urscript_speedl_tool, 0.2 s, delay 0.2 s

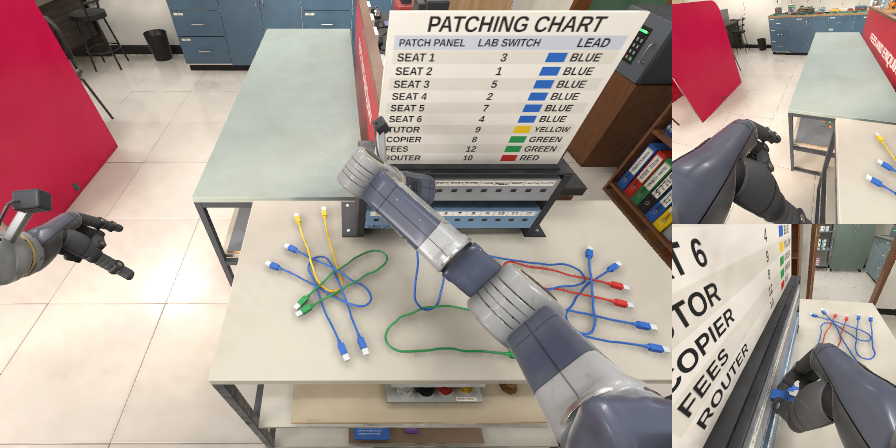R 172 496 562, 6 79 61, 100 0 -10, 0, tips 14 39 123, 15 61 126, 7 45 63, -10 43 56, -22 42 50. L -367 433 345, 45 85 28, 53 0 -85, 72, tips 15 12 123, 15 -106 124, 6 -44 74, -10 -40 66, -21 -39 60. Base. Head 0 47. Camera 1494, 0 73 68, 100 0 0

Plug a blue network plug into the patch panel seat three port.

speedl(in_tool([-0.001, 0.001, -0.002, 0.00, 0.00, 0.00]), a=5) # right
rq_move(255) # right
set_thumb([0.000, 0.000, 0.000]) # right
set_index([0.000, 0.000, 0.000]) # right
set_middle([0.000, 0.000, 0.000]) # right
set_ring([0.000, 0.000, 0.000]) # right
set_little([0.000, 0.000, 0.000]) # right
speedl(in_tool([0.000, 0.002, -0.002, 0.00, 0.00, 0.00]), a=5) # left
rq_move(64) # left
set_thumb([0.000, 0.000, 0.000]) # left
set_index([0.000, 0.000, 0.000]) # left
set_middle([0.000, 0.000, 0.000]) # left
set_ring([0.000, 0.000, 0.000]) # left
set_little([0.000, 0.000, 0.000]) # left
set_base([0.000, 0.000, 0.00])
set_head([0.00, 0.00])
